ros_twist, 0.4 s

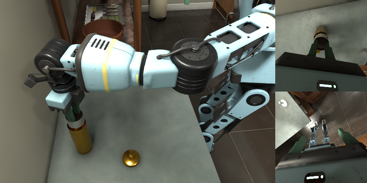R 284 -95 316, 0 0 -100, 0 -100 0, 110. L 533 558 193, 0 0 -100, 0 -100 0, 24. Base. Camera 242 900 711, 18 -67 -72, -96 -27 0

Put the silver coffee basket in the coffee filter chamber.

right_twist: {linear: {x: 0.000, y: 0.000, z: 0.000}, angular: {x: 0.00, y: 0.00, z: 0.00}}
right_gripper: {position: 0.110}
left_twist: {linear: {x: -0.001, y: 0.001, z: -0.068}, angular: {x: 0.00, y: 0.00, z: 0.00}}
left_gripper: {position: 0.025}
cmd_vel: {linear: {x: 0.000, y: 0.000}, angular: {z: 0.000}}
